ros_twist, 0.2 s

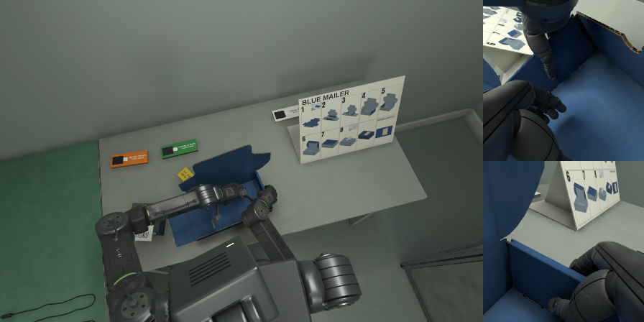R 434 -143 836, 48 15 -86, 34 -94 3, 4, tips 13 31 103, 16 48 104, 6 46 108, -11 44 103, -24 44 92. L 418 -24 833, 6 0 -100, -27 96 -1, 69, tips 12 2 105, 18 -80 105, 3 -80 105, -11 -81 103, -23 -82 89. Base. Camera 90 -31 1947, 40 -4 -92, -17 -98 -3

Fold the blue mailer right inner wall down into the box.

right_twist: {linear: {x: 0.002, y: 0.002, z: 0.000}, angular: {x: 0.00, y: 0.00, z: 0.00}}
right_gripper: {position: 0.000}
right_thumb: {thumb_x: 0.000, thumb_y: 0.000, thumb_z: 0.000}
right_index: {index_x: 0.000, index_y: 0.000, index_z: 0.000}
right_middle: {middle_x: 0.000, middle_y: 0.000, middle_z: 0.000}
right_ring: {ring_x: 0.000, ring_y: 0.000, ring_z: 0.000}
right_little: {little_x: 0.000, little_y: 0.000, little_z: 0.000}
left_twist: {linear: {x: 0.003, y: 0.002, z: 0.000}, angular: {x: 0.00, y: 0.00, z: 0.00}}
left_gripper: {position: 0.070}
left_thumb: {thumb_x: 0.000, thumb_y: 0.000, thumb_z: 0.000}
left_index: {index_x: 0.000, index_y: 0.000, index_z: 0.000}
left_middle: {middle_x: 0.000, middle_y: 0.000, middle_z: 0.000}
left_ring: {ring_x: 0.000, ring_y: 0.000, ring_z: 0.000}
left_little: {little_x: 0.000, little_y: 0.000, little_z: 0.000}
cmd_vel: {linear: {x: 0.000, y: 0.000}, angular: {z: 0.00}}
